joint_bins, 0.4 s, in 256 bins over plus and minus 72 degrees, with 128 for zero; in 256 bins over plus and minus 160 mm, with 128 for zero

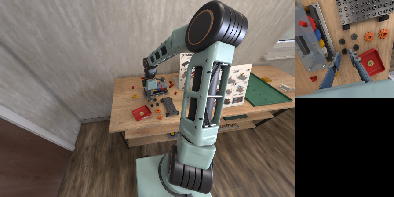R joints 21 31 32 106 -22 49 -74, 503 38 52, 0 0 -100, -99 -12 0, 33. Torso joints 229. Base. Head -8 48. Camera -2 124 604, 66 -9 -74, -14 -99 0

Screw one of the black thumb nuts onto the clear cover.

127 130 127 129 126 125 129 62 128 128 128 128 128 128
